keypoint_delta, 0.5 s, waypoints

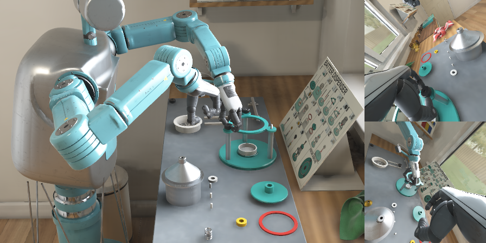R 39 592 1182, 0 100 0, 78 0 62, 13, tips 17 27 106, 17 67 108, 6 43 74. L 126 736 1415, 0 100 1, -46 -1 89, 18, tips 17 -24 106, 17 -70 108, 6 -44 70. Base. Camera 865, -1 45 89, 100 3 0

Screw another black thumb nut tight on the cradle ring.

R500500500504500503497500497t500500500i500500500m500500500 L498500503475501469524500526t500500500i500500500m500500504 B500500500
